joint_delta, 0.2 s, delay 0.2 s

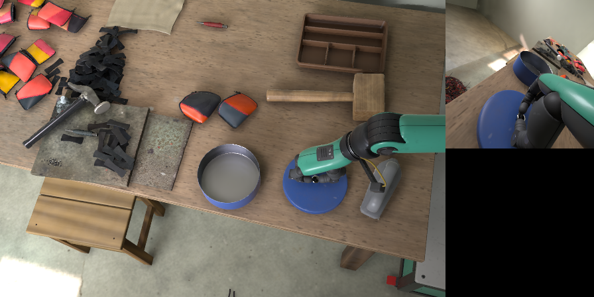R joints -10 2 84 -1 -49 1, 612 117 25, 0 0 -100, 99 16 0, 4, tips 24 38 133, 27 72 135, 8 54 89. Camera 619 507 1105, 20 -36 -91, -96 -26 -11

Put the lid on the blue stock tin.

R499497528499475501496t500504499i500496499m500501496
